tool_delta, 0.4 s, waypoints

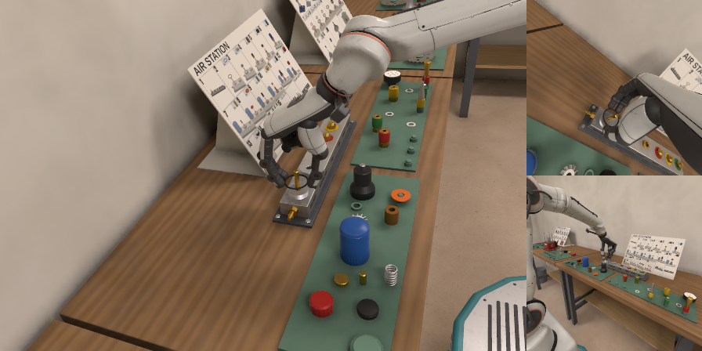R -3 521 705, 1 100 0, -93 1 36, 43, tips 21 33 176, 33 97 178, 9 98 178, -15 61 79, -31 59 72. Base. Camera 598, -8 58 81, 99 13 0

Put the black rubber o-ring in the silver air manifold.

R500500511499500500485t500509498i499494499m500495498r500501500l501500500 B500500500
